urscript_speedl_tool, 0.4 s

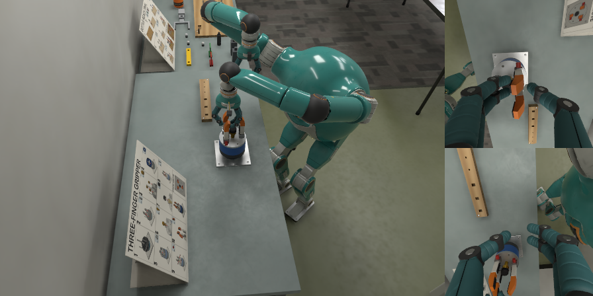R 106 891 1153, 0 100 2, 100 0 2, 26, tips 0 -22 145, 12 21 147, -12 21 147. L 20 930 909, -3 100 -1, -100 -3 1, 26, tips 0 22 145, 12 -21 147, -12 -21 147. Base. Camera 1153, 0 77 64, 100 0 0

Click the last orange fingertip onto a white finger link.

speedl(in_tool([0.000, 0.000, 0.000, 0.00, 0.00, 0.00]), a=5) # right
rq_move(202) # right
set_thumb([0.000, 0.000, 0.000]) # right
set_index([0.000, 0.000, 0.000]) # right
set_middle([0.000, 0.000, 0.000]) # right
speedl(in_tool([0.063, -0.071, -0.080, 0.01, 0.00, 0.00]), a=5) # left
rq_move(135) # left
set_thumb([0.000, 0.037, 0.000]) # left
set_index([0.000, -0.037, 0.000]) # left
set_middle([0.000, -0.037, 0.000]) # left
set_base([0.000, 0.000, 0.000])
